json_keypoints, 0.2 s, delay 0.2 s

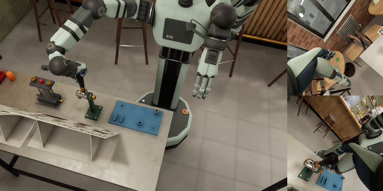R 463 -378 290, 0 0 -100, -99 16 0, 30, tips 13 18 104, 20 60 106, 5 60 106, -9 33 55. L 551 113 552, 0 0 -100, -100 0 0, 81, tips 13 10 103, 18 -89 104, 3 -89 105, -11 -90 102. Base. Camera 1042 43 1126, -56 -12 -82, -27 96 4
{"right": {"points": [462.5, -377.2, 410.3, 487.3, -381.5, 290.3, 437.8, -373.5, 290.3], "thumb": [12.5, 17.5, 104.4], "index": [19.9, 60.0, 105.7], "middle": [5.4, 60.4, 105.7], "ring": [-8.8, 33.5, 55.3]}, "left": {"points": [551.5, 113.1, 671.8, 500.9, 113.3, 551.9, 601.5, 113.3, 551.7], "thumb": [12.6, 10.3, 103.3], "index": [17.8, -89.0, 104.3], "middle": [3.4, -89.5, 105.3], "ring": [-10.6, -90.1, 102.1]}, "base": [0.0, 0.0, 0.000]}

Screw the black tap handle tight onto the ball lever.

{"right": {"points": [461.6, -378.1, 410.5, 475.0, -384.1, 290.4, 447.7, -372.0, 290.5], "thumb": [13.4, 25.0, 103.6], "index": [19.0, 52.8, 105.0], "middle": [5.5, 54.2, 104.1], "ring": [-8.8, 33.5, 55.4]}, "left": {"points": [551.6, 112.6, 671.7, 501.0, 112.8, 551.8, 601.6, 112.8, 551.5]}, "base": [0.0, -0.1, 0.000]}
